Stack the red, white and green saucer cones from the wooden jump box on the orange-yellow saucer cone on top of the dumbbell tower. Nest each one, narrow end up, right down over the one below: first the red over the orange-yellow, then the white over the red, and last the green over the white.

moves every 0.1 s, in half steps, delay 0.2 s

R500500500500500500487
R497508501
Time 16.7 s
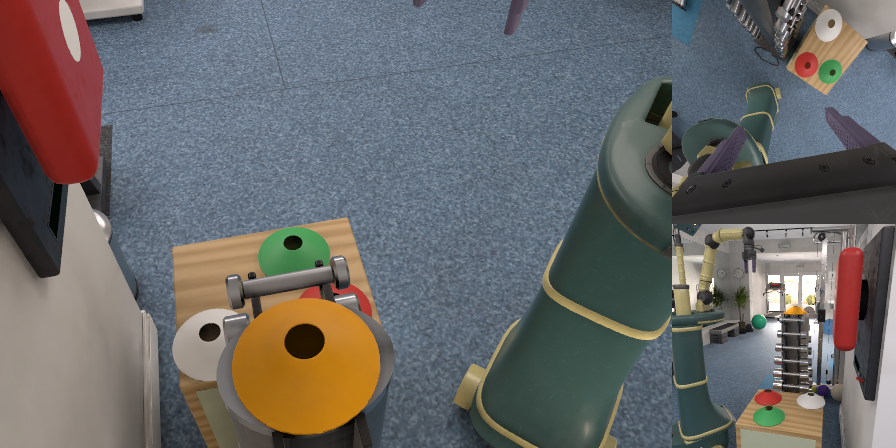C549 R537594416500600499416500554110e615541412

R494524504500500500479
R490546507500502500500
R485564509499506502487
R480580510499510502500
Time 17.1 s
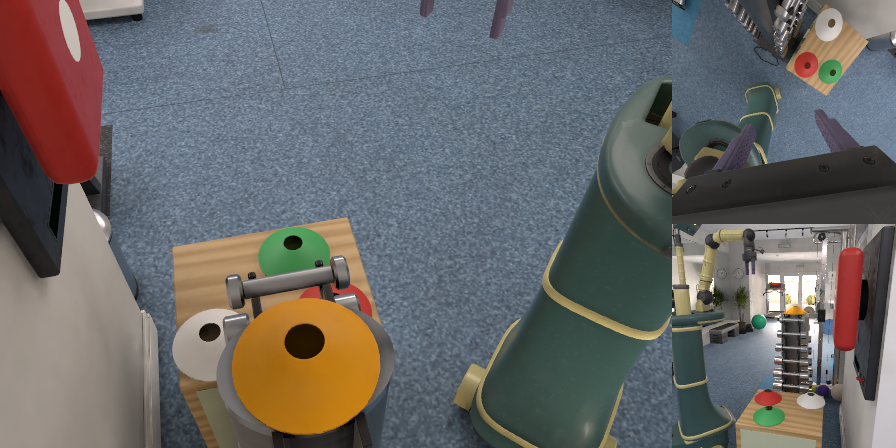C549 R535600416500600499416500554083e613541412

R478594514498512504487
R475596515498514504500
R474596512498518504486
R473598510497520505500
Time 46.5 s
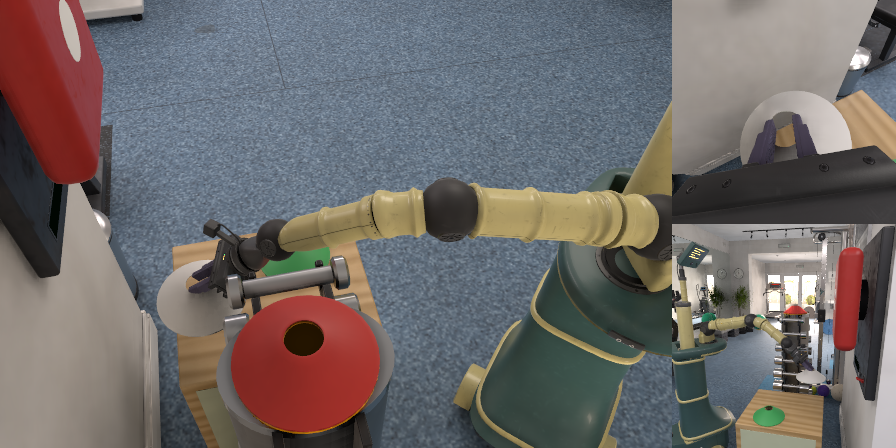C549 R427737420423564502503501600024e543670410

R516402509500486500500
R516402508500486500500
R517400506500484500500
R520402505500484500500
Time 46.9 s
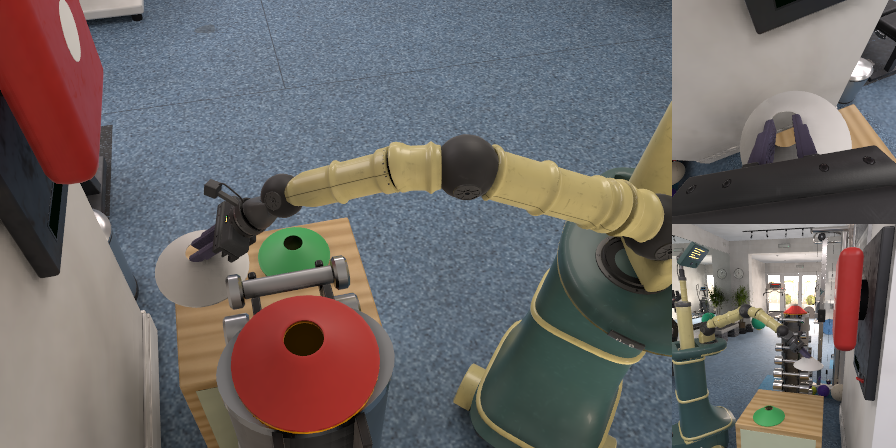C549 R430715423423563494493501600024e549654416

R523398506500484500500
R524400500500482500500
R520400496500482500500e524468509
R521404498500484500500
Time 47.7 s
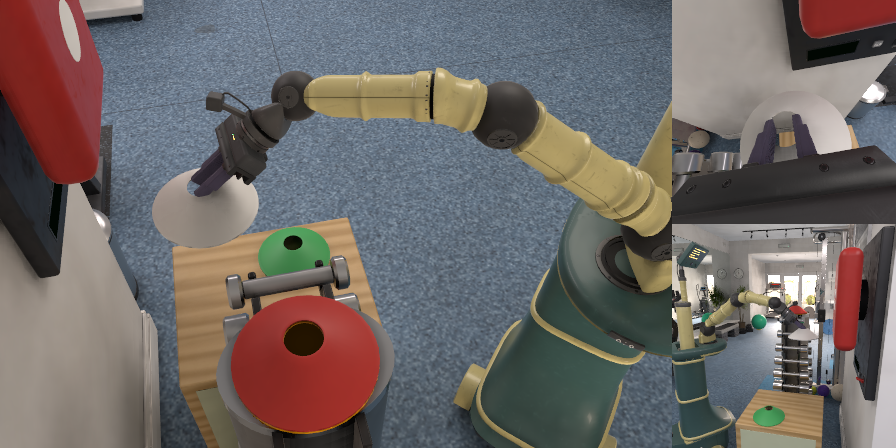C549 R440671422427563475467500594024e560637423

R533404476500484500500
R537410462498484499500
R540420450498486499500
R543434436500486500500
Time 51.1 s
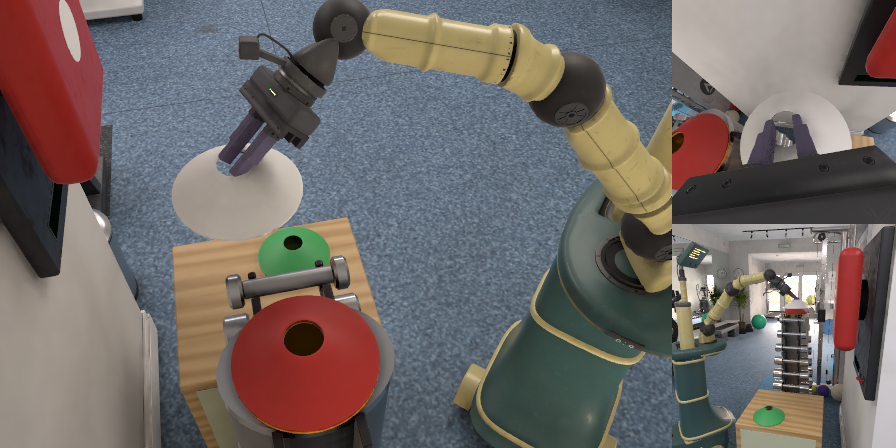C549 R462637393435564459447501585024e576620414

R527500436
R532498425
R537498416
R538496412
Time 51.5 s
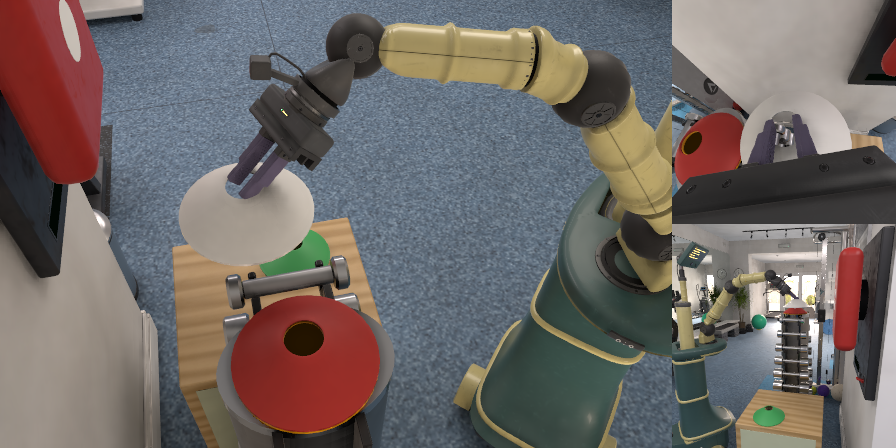C549 R468636379435564459447501585024e582616408

R537494409
R538496408
R539498410
R538502412
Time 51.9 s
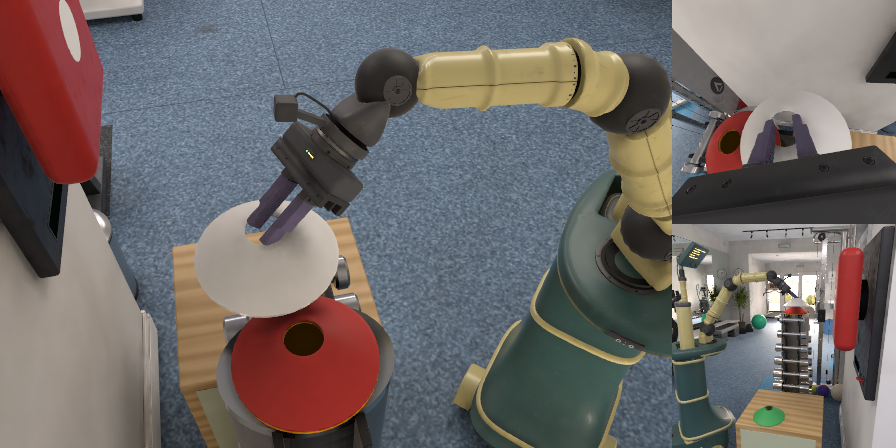C549 R477636359435564459447500585024e590612400

R534508417
R529524432
R522536448
R513540471
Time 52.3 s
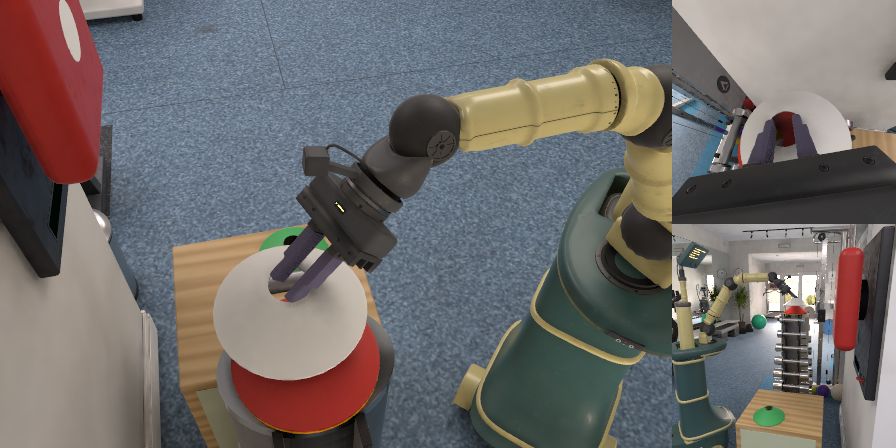C549 R484638341435564459447500585024e595611392

R506538487
R502530496
R501524498
R500518500
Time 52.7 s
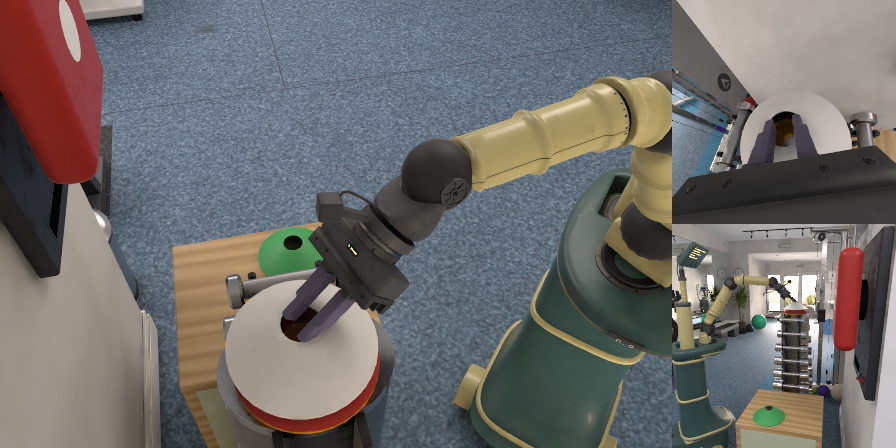C549 R486646337435563459447500585024e597611391

R500512500
R502510501
R501510503
R498508504
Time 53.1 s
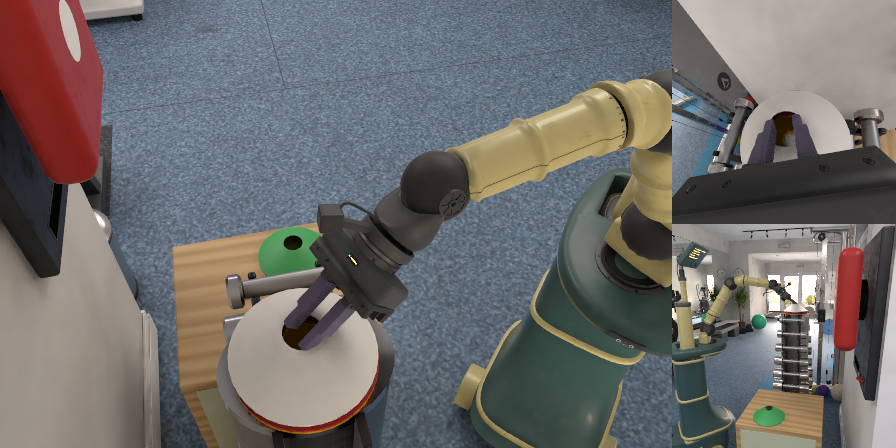C549 R487649336435563458447501585024e597611391

hold
hold
R497502501502500501490
R497502501502500501490
R497502501502500501490
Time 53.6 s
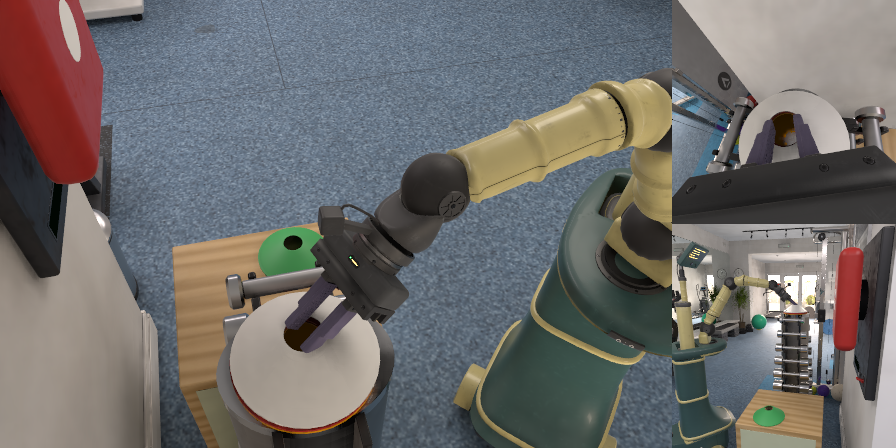C549 R487650336435563458447501585027e597611391

hold
R504496502500500500496
R510488507
R518476513500500500492
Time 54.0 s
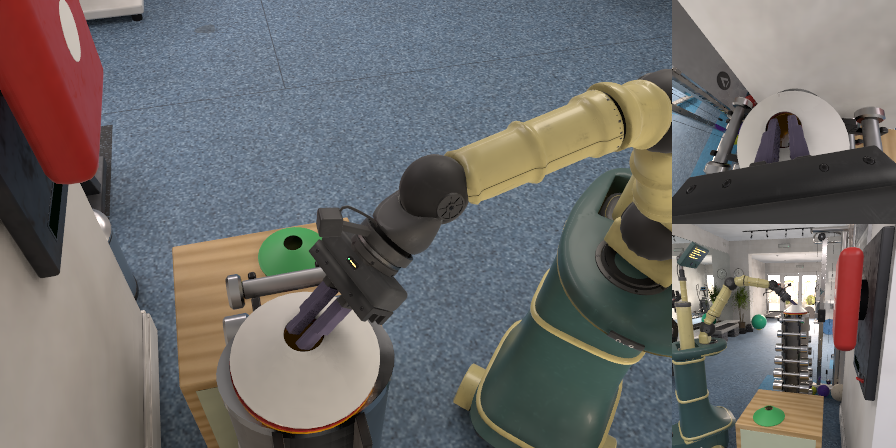C549 R486650336435564459447501585008e597611391

R529464522
R536460532
R535468545
R528478559
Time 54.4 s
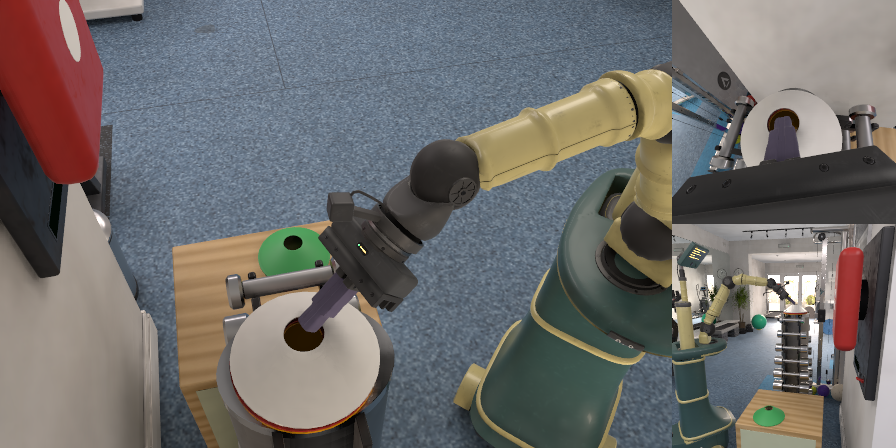C549 R491645341435563459447501585000e603607395

R524484582500502500500
R524490597501506498500
R521498602501508498500
R517508602501510498500
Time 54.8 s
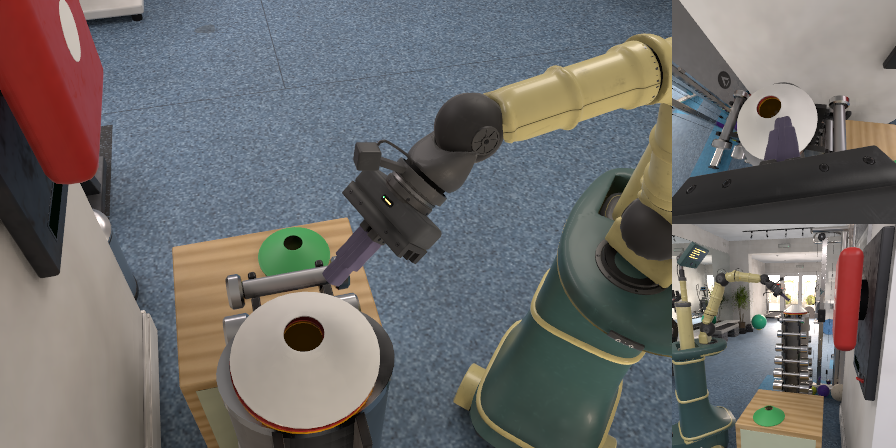C549 R497640356434563459448501585000e611603405

R510516602502512496500
R507524604502512496500
R501536602500512496500
R499544598500514496500
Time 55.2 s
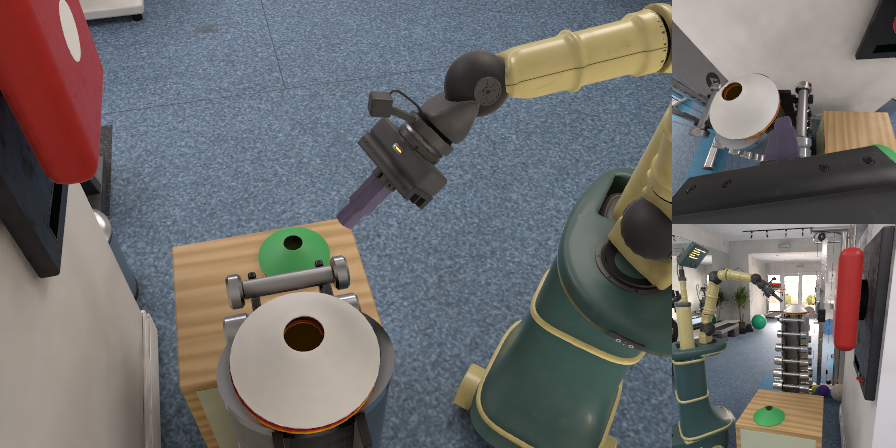C549 R500642379432565465455501589000e617600411

R494554594502516496500
R488562589502516496500
R481570584502516496500
R476576577502516496500
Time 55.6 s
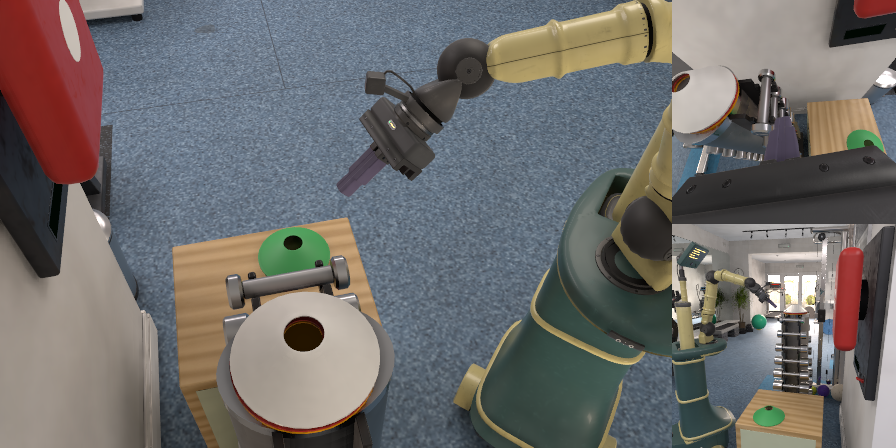C549 R499653400431567473465502594000e615601414

R475580568502516496500
R474584561500518496500e448516498
R473586554499518497500
R473592549502518496500
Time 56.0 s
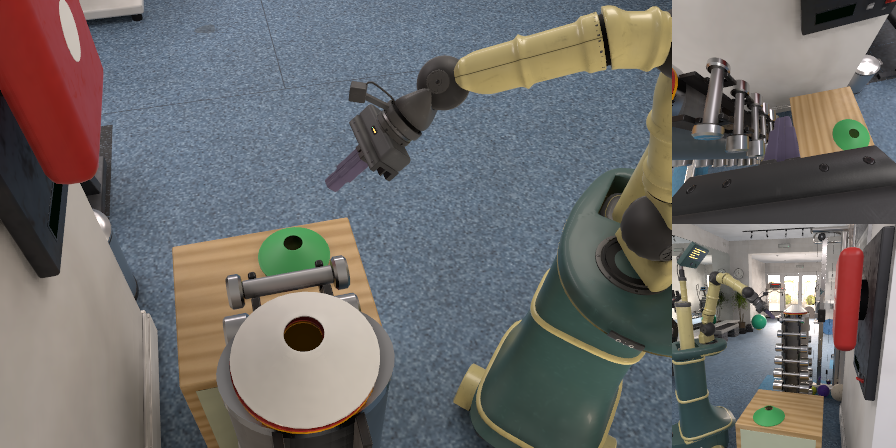C549 R494670416430569482477502597000e605604415

R474592552502518496500
R475592550502516496500
R479592550502518496500
R483588547501516498500
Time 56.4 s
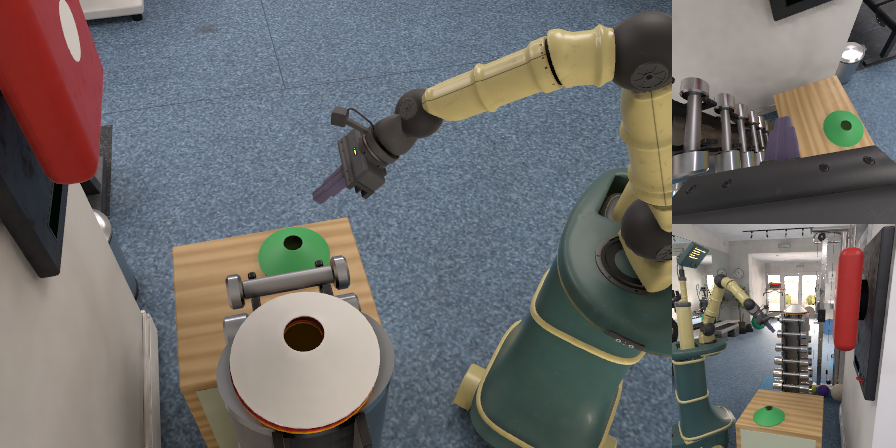C549 R487691428430571492490502600000e591610418

R486574540501514498500e457532551
R489562534499512497500e463528532
R490558526499510497500
R491564538501510498500
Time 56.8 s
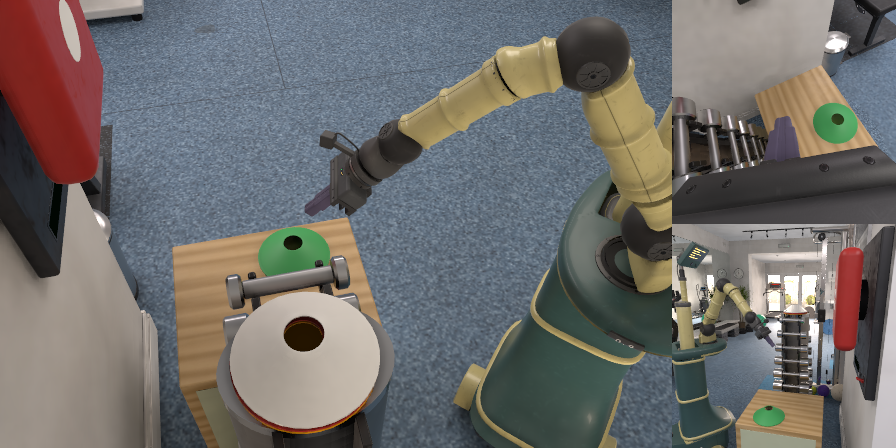C549 R483709437431573500502502600000e581617427

R489574548501512498500
R488582559501514498500
R493584567501514498500
R495584568501514498500e443564505
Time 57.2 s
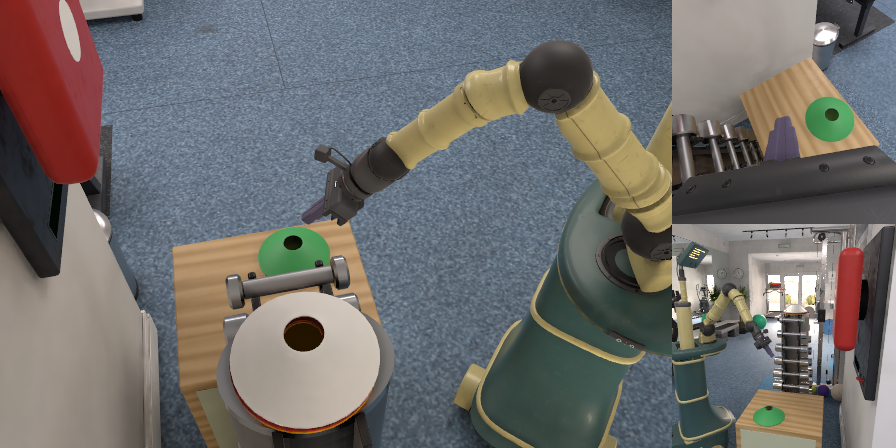C549 R481725446433574506510502599000e568627422

R498584563501512498500
R498584563501510498500
R497584560501510498500
R495584559501508498500e461574528
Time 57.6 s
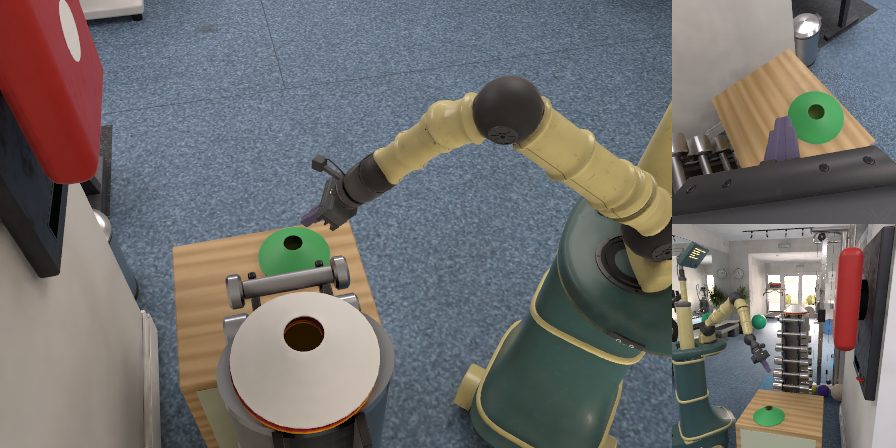C549 R480744461435575513520501598000e556642424

R493584558e466578540
R488584554500502500500e469582539
R483582541e472582531
R483564523e480566524
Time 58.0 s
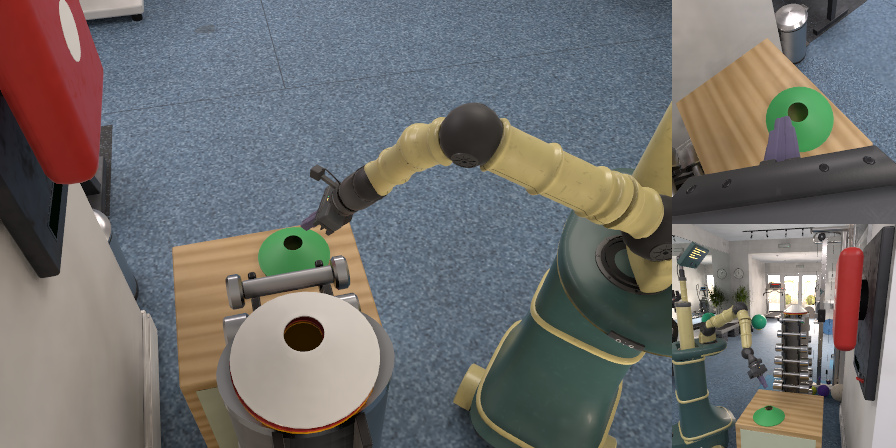C549 R478763474437576516525500597000e548660432

R487542509
R492522503
hold
hold
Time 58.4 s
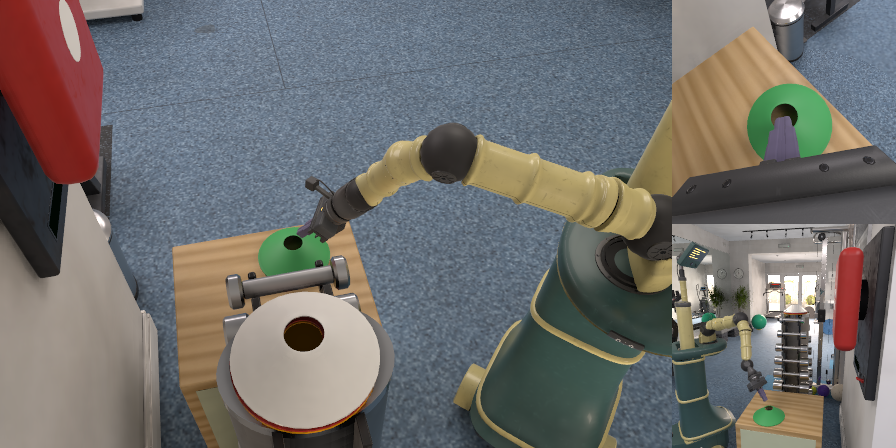C549 R474776479437576516525500597000e545670435

hold
hold
hold
R496510500
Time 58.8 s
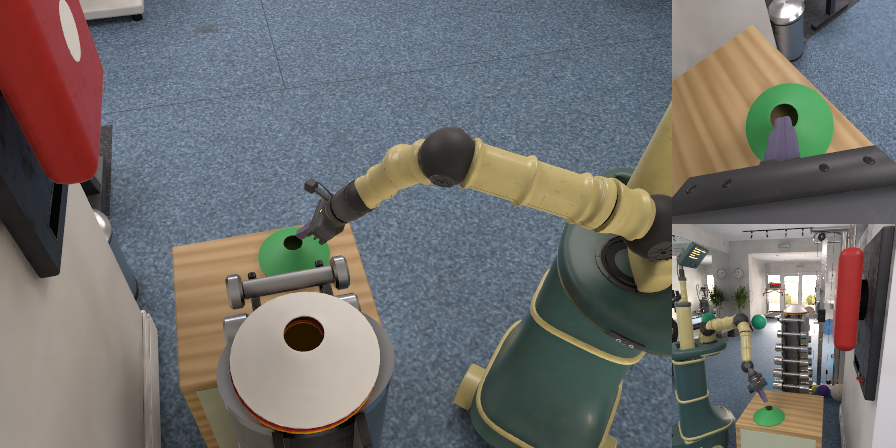C549 R474776479437576516525500597000e545671435

R488522501
R483530503
R482530505
R485524504
R488520503
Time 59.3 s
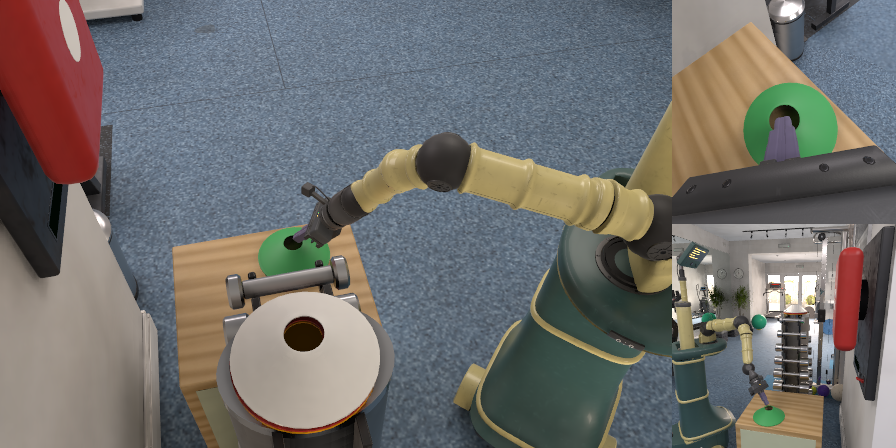C549 R471781479437576516525500597000e543677436

R490514502
R493508501500500500524
R497504501
hold
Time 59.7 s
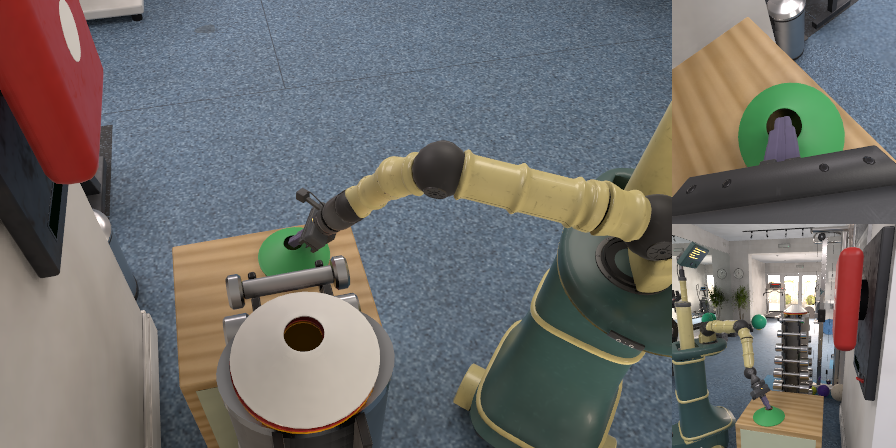C549 R469785480437576516525500597001e543681438

hold
R500502500500500500508
R502500501
R502496501
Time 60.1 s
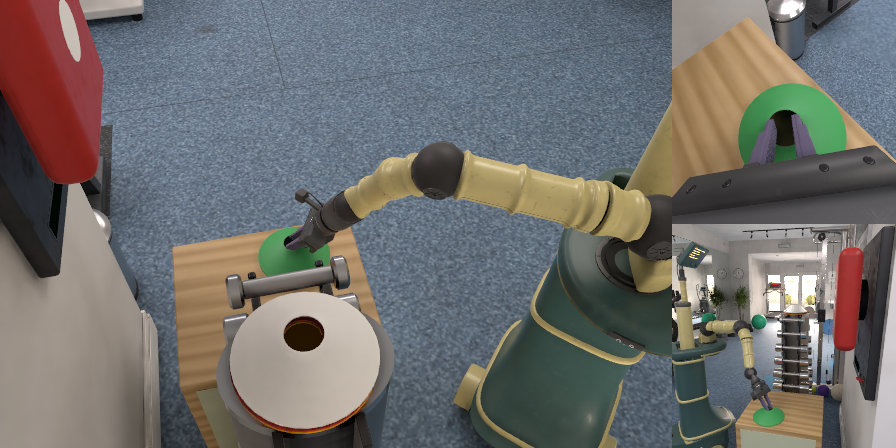C549 R468786480437576516525500597023e543681438

R500490500
R498480499
R498464499
R498452499e511456509
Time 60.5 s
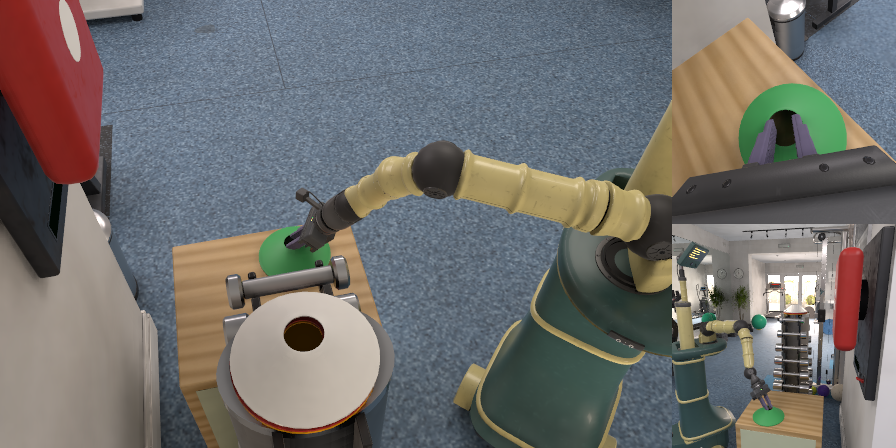C549 R469784480437576516525501597024e543679437

R500446500
R501444503
R501454503
R502468501
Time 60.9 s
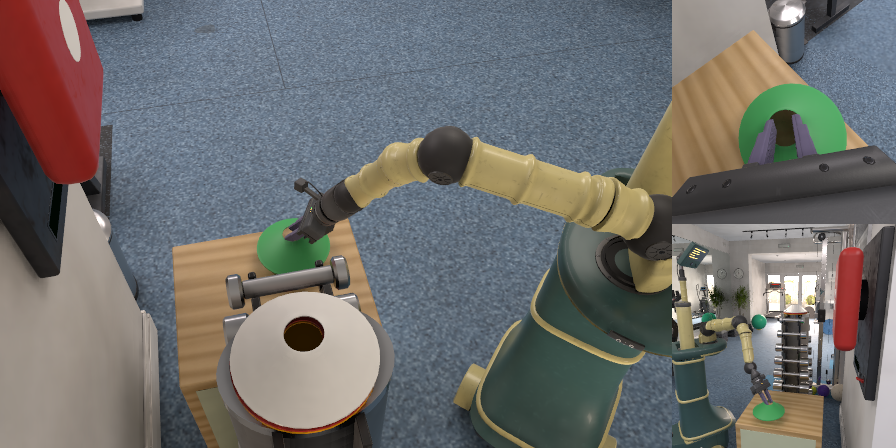C549 R468774480437576516525500597024e546669439

R500486500
R500496500
hold
hold
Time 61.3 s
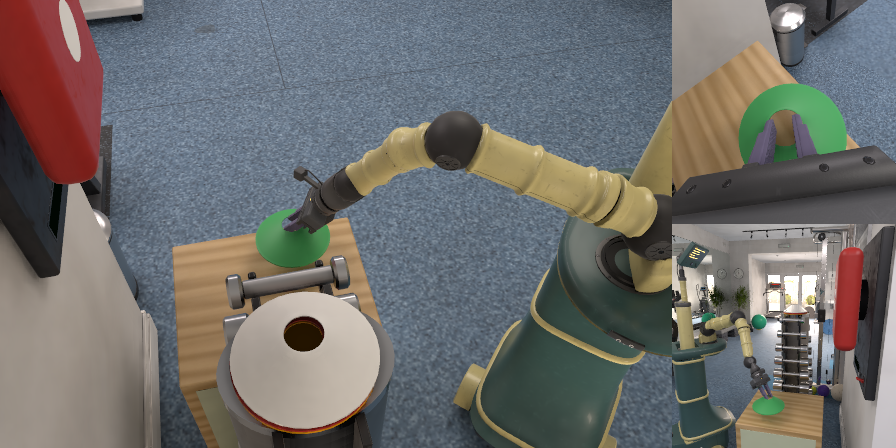C549 R468768480437576516525500597024e547666440

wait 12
R503484493
R507466485
R508444473500498500500
R510428465500494500500e528430491
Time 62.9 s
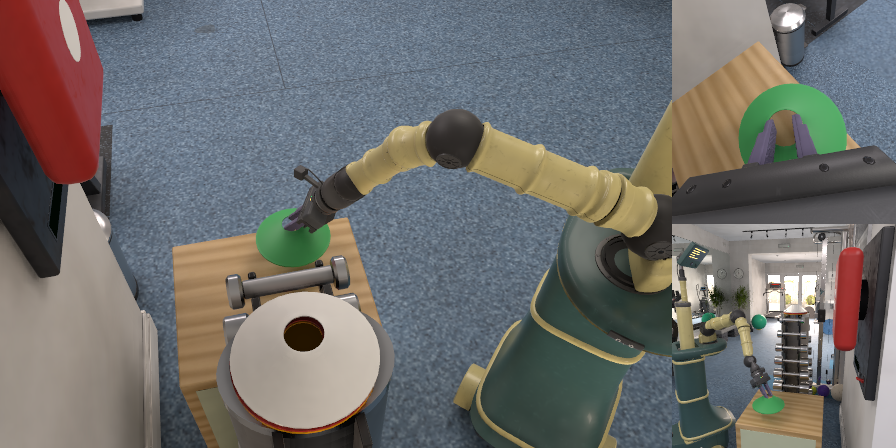C549 R469764478437576516525500597024e548662438

R509412460500492500500e539420501
R509406460500492500500e550418512
R507404461500490500500e551424513
R503406464500488500500e543434489
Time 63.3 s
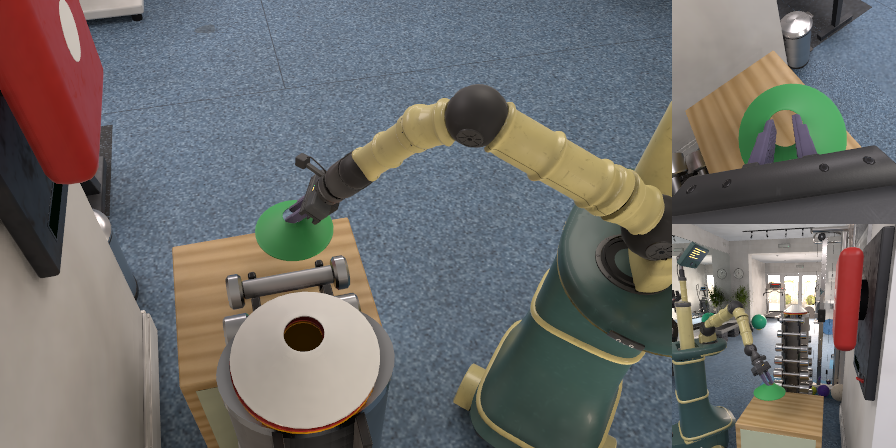C549 R471746470436576513520500598024e556645437

R501406465500488500500e532444460
R500400462499488497500
R501398465499486497500
R498398471500486500500
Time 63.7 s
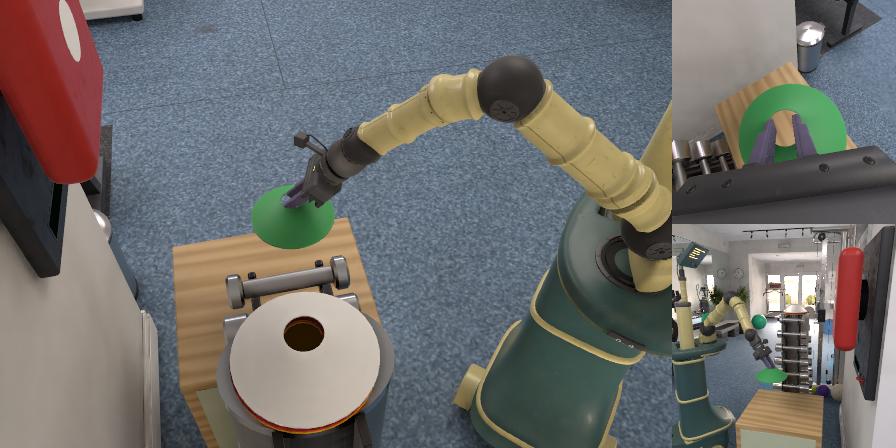C549 R472724462435576507511500599024e564632430

R494398471500484500500
R491394467500484500500
R492394465500484500500
R493396464500484500500
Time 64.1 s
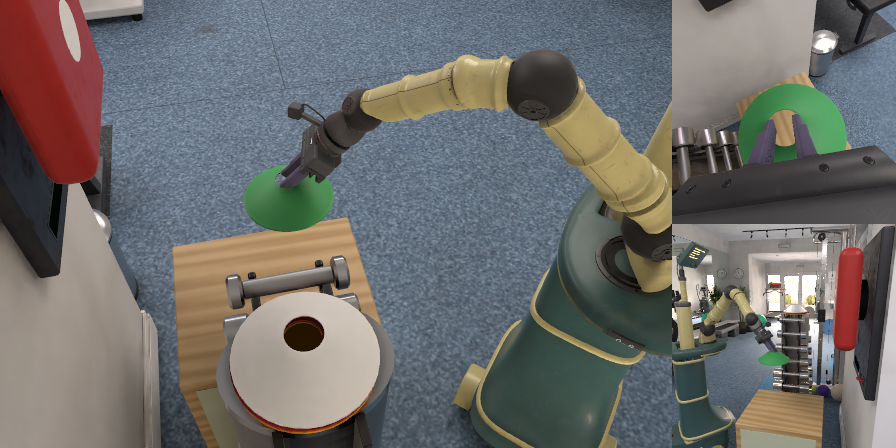C549 R471701455435576499499500600024e571624422

R492400461500484500500
R495402458500484500500
R500402452500484500500e519484482
R506402450500486500500e519486482
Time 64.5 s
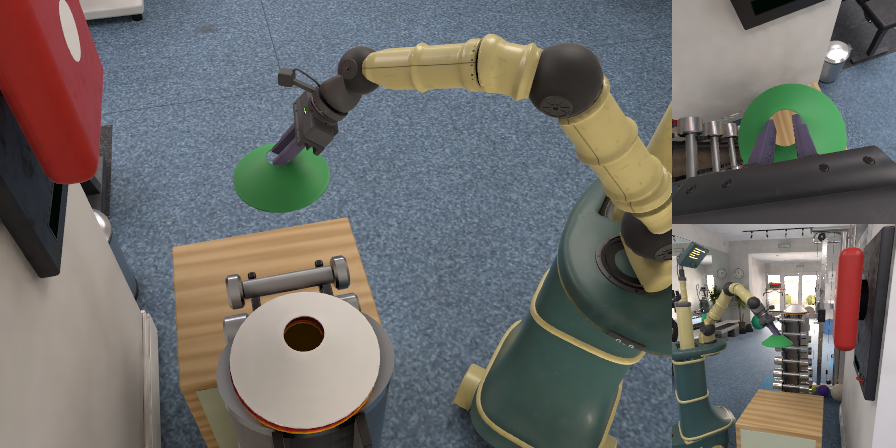C549 R469679446436576491486500599024e576619418

R506406443500486500500e519486487
R510408441499484502500e518486489
R512414435497486501500
R515424425500488500500
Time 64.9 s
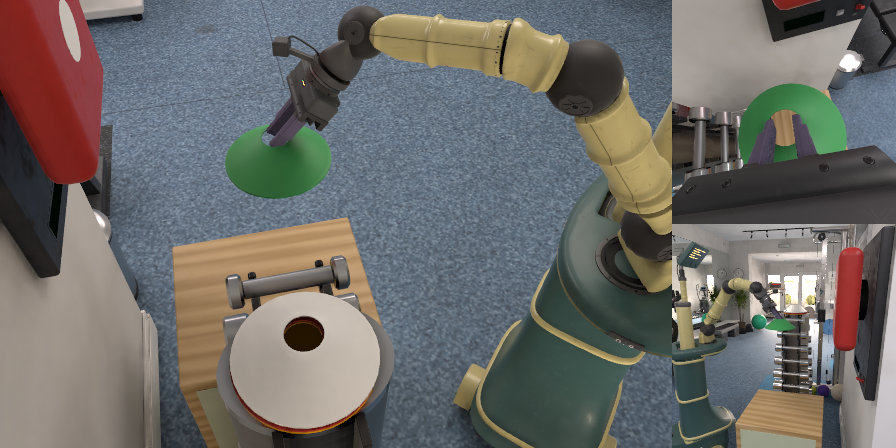C549 R471658434437576484475500597024e581616415

R519434416500488500500
R520442408500488500500
R518450403500490500500
R515462397500492500500
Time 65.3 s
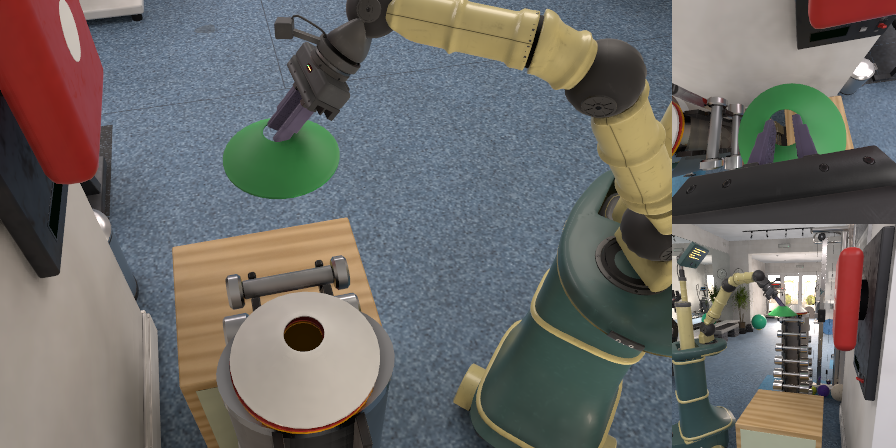C549 R476642416439576478467500594024e586613410

R513474400
R511482410
R507490428
R503496451
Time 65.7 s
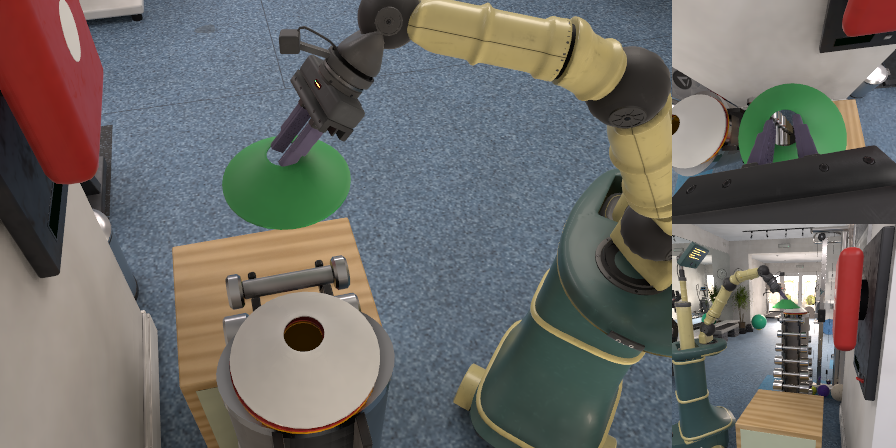C549 R479636394439576476463500593026e590612402

R501498474
hold
R500498500
R499500497
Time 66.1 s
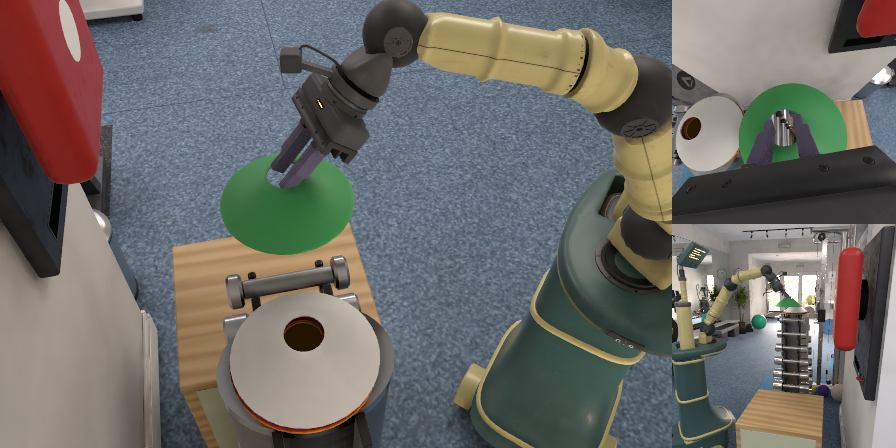C549 R479635388439576477464500593026e590612400

R501500498
hold
R500500500
hold
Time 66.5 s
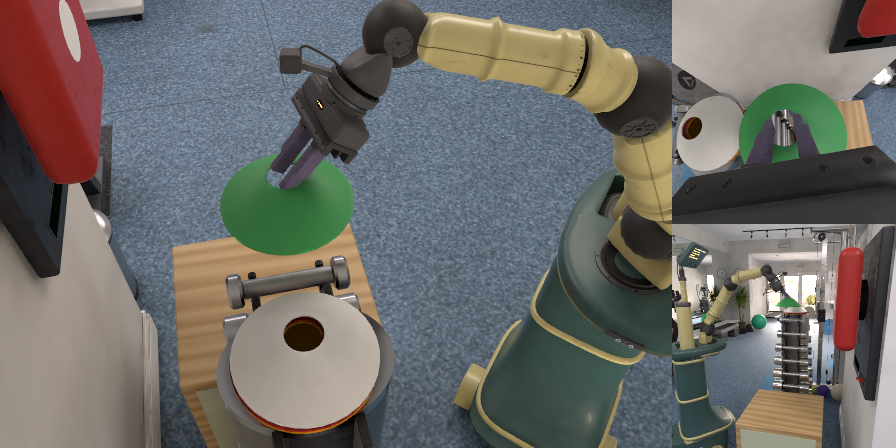C549 R479635387440576476463500593027e590612400

hold
R501498503
R502498496
R503500484
R506500463
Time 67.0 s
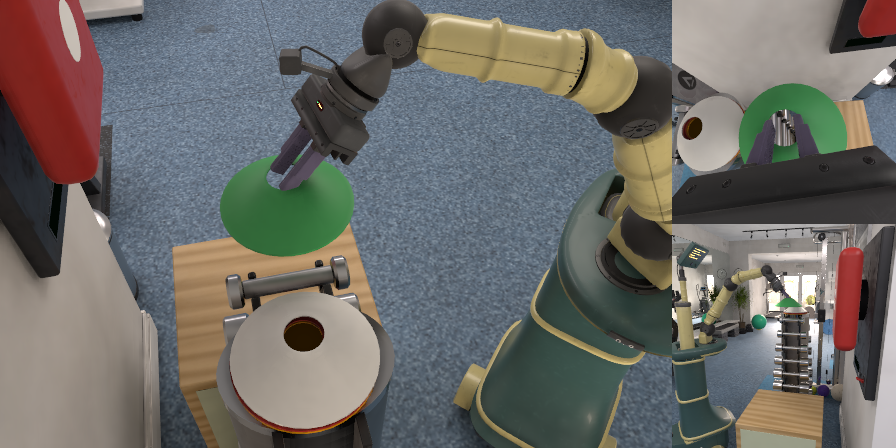C549 R479635387440576476463500593027e590612399

R510498441
R510494425
R512492413497500501500
R512492407
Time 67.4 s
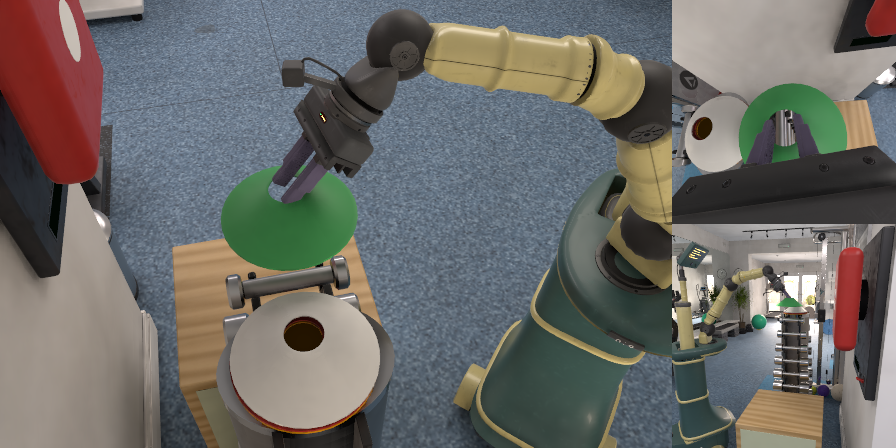C549 R481635377440576476463500593027e591613394

R512492407
R513498405
R512504407
R510514416498500499500
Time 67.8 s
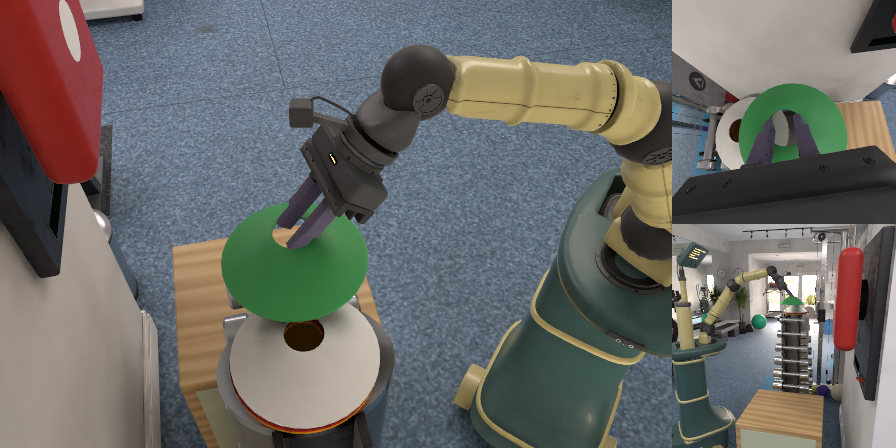C549 R484634356439576475464501593027e592615386

R509530438
R506542459e517502473
R506540478e517498482
R502534490e514496493
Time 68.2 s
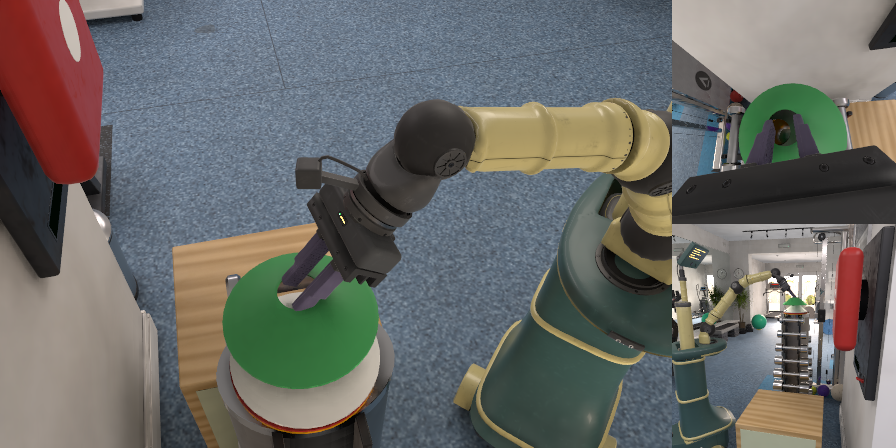C549 R486639340440576475464502593027e593618378

R501526498e510496498
R501520498e507498499
R503516499e504498500
R500512500e504498500
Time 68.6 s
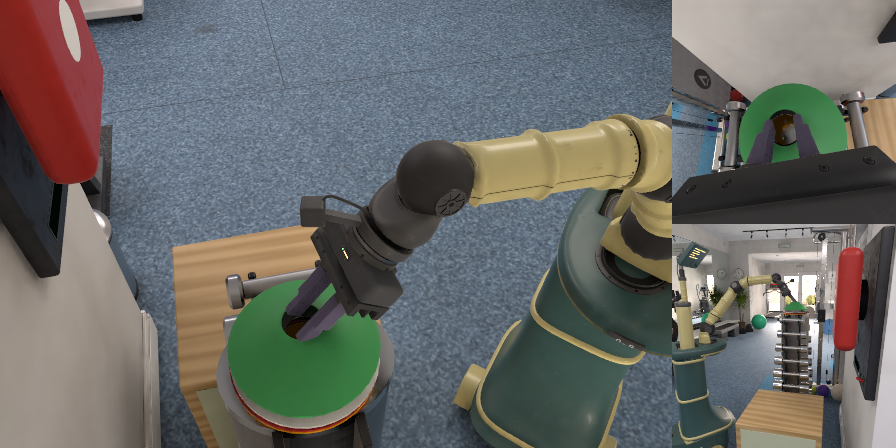C549 R487646337439576475464502593027e595617377

R499508502e503500499
R500510500498500499500e503502499
hold
hold
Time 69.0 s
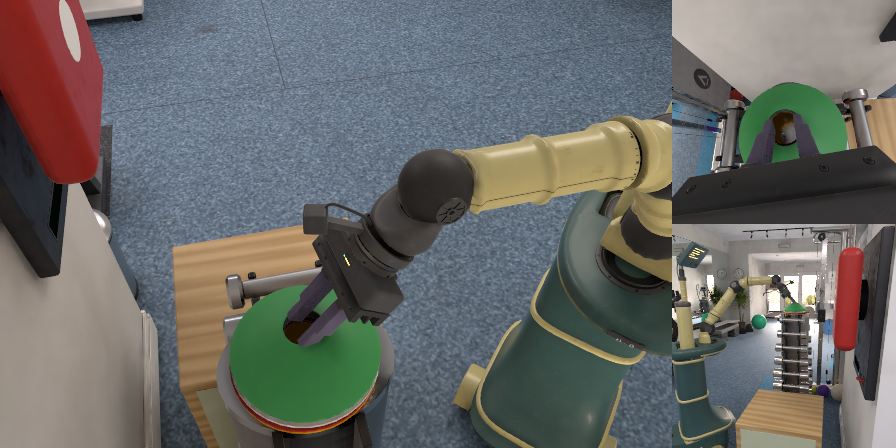C549 R487648337439575475463502593027e596617377

hold
R500510500501500498490
R498510499501498498490
R501510498500498496490
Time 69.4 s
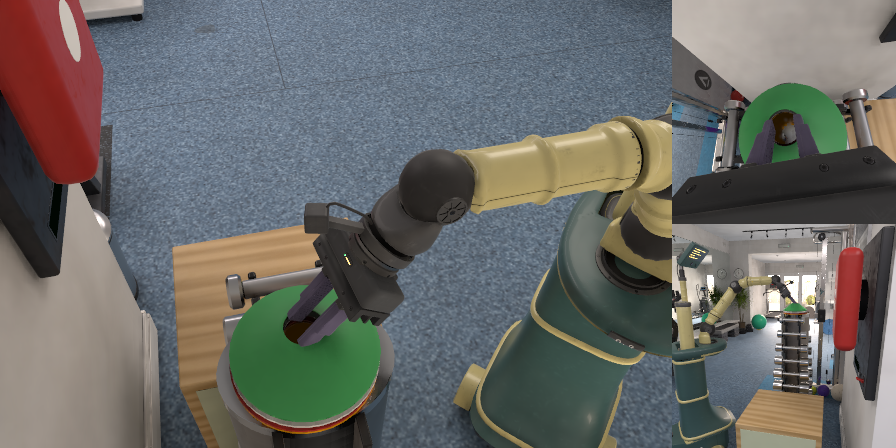C549 R487648337438574474464502593027e596617377

R499510497500500496496
hold
hold
R503504499499500497495
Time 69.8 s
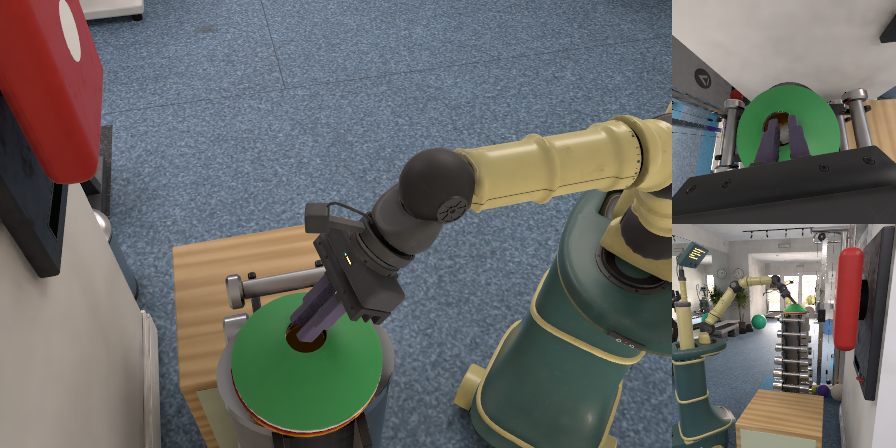C549 R487648338439575474463501593013e596617377

R510492502
R521468507
R536446517
R550436521500500500540
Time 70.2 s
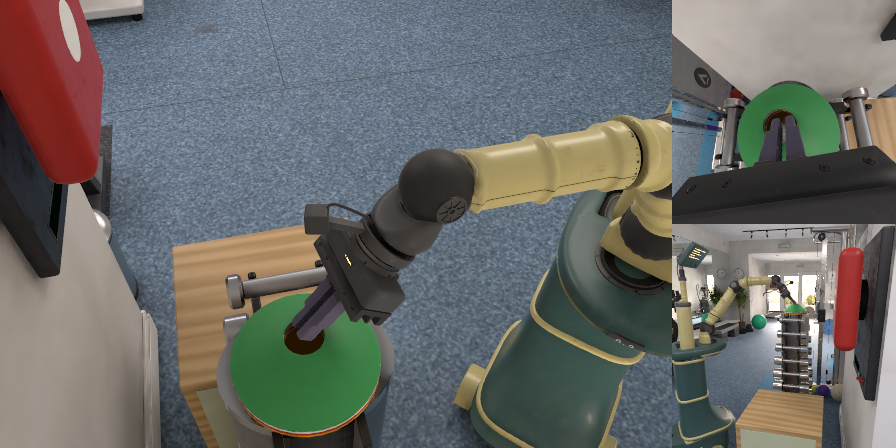C549 R488646338440575474463502593007e597616378

R562436524500500500540
R569442527500500500540
R568454529500500500540
R556468526500500500540
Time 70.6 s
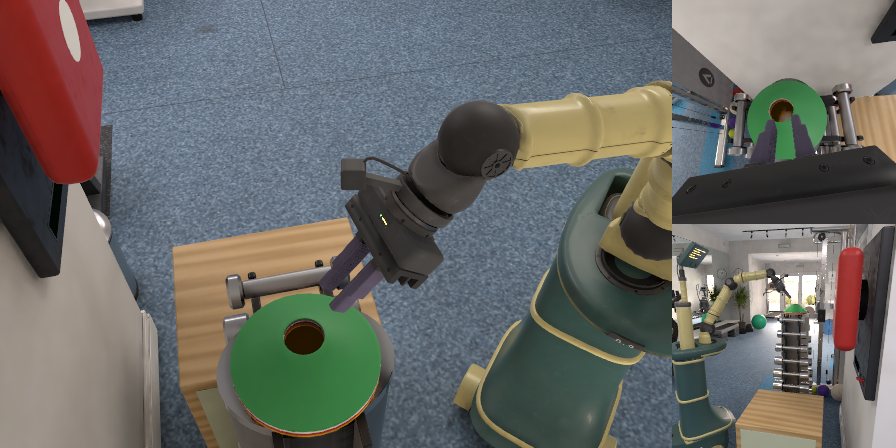C549 R500633343439575474463502593043e608608385

R541480517501500498539
R526488510
R511496505
hold
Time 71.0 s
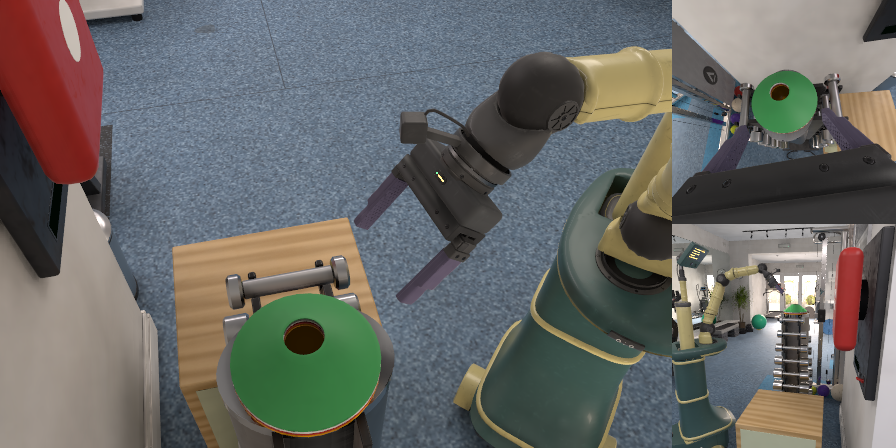C549 R511626348439575474463502593110e617604392

hold
hold
hold
R501498503
